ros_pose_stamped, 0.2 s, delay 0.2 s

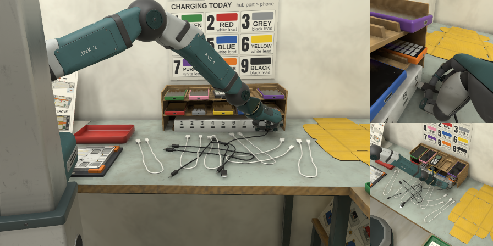R 386 -696 833, 53 -14 -83, -22 -97 3, 4, tips 19 33 106, 19 60 108, 7 45 61. Base. Camera -589 -264 1178, 95 -14 -29, -15 -99 -3
pose: {position: {x: 0.3863, y: -0.6961, z: 0.8332}, orientation: {x: 0.952, y: -0.104, z: 0.285, w: 0.045}}
gripper: {position: 0.0044}
thumb: {thumb_x: 0.0189, thumb_y: 0.0331, thumb_z: 0.1062}
index: {index_x: 0.0190, index_y: 0.0595, index_z: 0.1082}
middle: {middle_x: 0.0067, middle_y: 0.0454, middle_z: 0.0615}
base: {forward: 0.0000, left: 0.0000, turn_left: 0.000}

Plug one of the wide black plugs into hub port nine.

pose: {position: {x: 0.3918, y: -0.6964, z: 0.8340}, orientation: {x: 0.953, y: -0.100, z: 0.284, w: 0.041}}
gripper: {position: 0.0000}
thumb: {thumb_x: 0.0191, thumb_y: 0.0411, thumb_z: 0.1022}
index: {index_x: 0.0205, index_y: 0.0505, index_z: 0.1032}
middle: {middle_x: 0.0066, middle_y: 0.0454, middle_z: 0.0614}
